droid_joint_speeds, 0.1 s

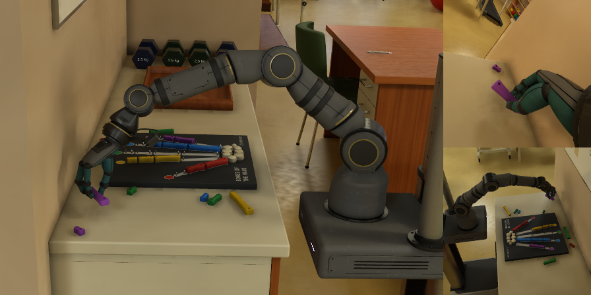R joints 13 43 23 69 12 36 -43, 651 90 48, 6 4 -100, 82 57 7, 11, tips 13 26 105, 17 49 106, 4 50 106. Torso joints 512. Base. Camera 466 1422 658, -6 -93 -35, -100 5 4

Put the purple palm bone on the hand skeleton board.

[0.76, -0.24, 0.40, 0.50, 0.27, 0.16, -0.82, 1.00, 0.000, 0.000, 0.000, 0.000, 0.000, 0.000, 0.000, 0.000, 0.000, 0.000, 0.000, 0.000, 0.00]
